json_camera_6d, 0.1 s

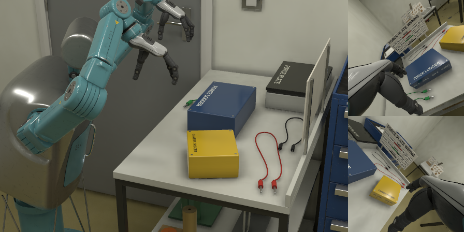R -55 -112 1691, 2 90 43, 98 8 -20, 96, tips 15 -12 123, 21 106 124, 4 106 125. L 2 -283 2084, 2 90 43, -97 -8 21, 90, tips 15 6 124, 21 -99 126, 4 -100 125. Base. Camera 929, -2 -90 -43
{"right": {"position": [-0.055, -0.112, 1.691], "rotation": [0.219, -0.426, 0.878, 0.976, 0.081, -0.204], "gripper": 0.096, "thumb": [0.015, -0.012, 0.123], "index": [0.021, 0.106, 0.124], "middle": [0.004, 0.106, 0.125]}, "left": {"position": [0.002, -0.283, 2.084], "rotation": [-0.225, 0.420, -0.879, -0.974, -0.076, 0.213], "gripper": 0.090, "thumb": [0.015, 0.006, 0.124], "index": [0.021, -0.099, 0.126], "middle": [0.004, -0.100, 0.125]}, "base": [0.000, 0.000, 0.000]}

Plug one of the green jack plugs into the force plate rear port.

{"right": {"position": [-0.055, -0.112, 1.692], "rotation": [0.219, -0.426, 0.878, 0.976, 0.081, -0.204], "gripper": 0.096, "thumb": [0.015, -0.012, 0.123], "index": [0.021, 0.106, 0.124], "middle": [0.004, 0.106, 0.125]}, "left": {"position": [0.009, -0.270, 2.092], "rotation": [-0.259, 0.398, -0.880, -0.965, -0.065, 0.255], "gripper": 0.069, "thumb": [0.015, -0.006, 0.124], "index": [0.021, -0.087, 0.126], "middle": [0.004, -0.088, 0.125]}, "base": [0.000, 0.000, 0.000]}
